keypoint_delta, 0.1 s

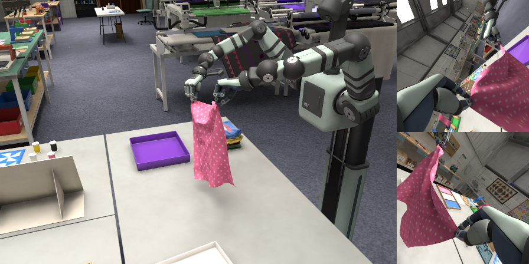R -35 508 1355, -7 95 -31, -60 -29 -75, 0, tips 13 35 104, 14 43 105, 5 38 52, -8 36 46. L 57 409 1068, -44 90 3, 78 40 -49, 0, tips 14 -33 104, 15 -44 104, 6 -38 53, -8 -36 47. Base. Camera 893, -1 44 90, 100 3 0

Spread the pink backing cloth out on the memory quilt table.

R501487492471500510471498510t501512495i501488495m500500500r500500500 L491514498495497489494497486t500488495i501510496r500501501 B500500500
